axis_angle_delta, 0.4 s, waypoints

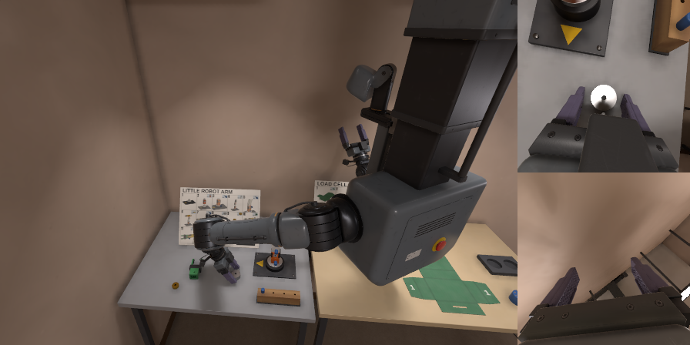R 503 -247 600, 68 0 73, 0 100 0, 94. L 416 363 20, -24 -44 -87, -87 49 0, 68. Base. Camera -361 591 1017, 79 -35 -50, -40 -92 1

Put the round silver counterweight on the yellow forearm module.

right position: 0.0 0.0 0.0
left position: 0.0 0.1 0.0; gripper: 3.4
base: 0.0 0.0 0.0
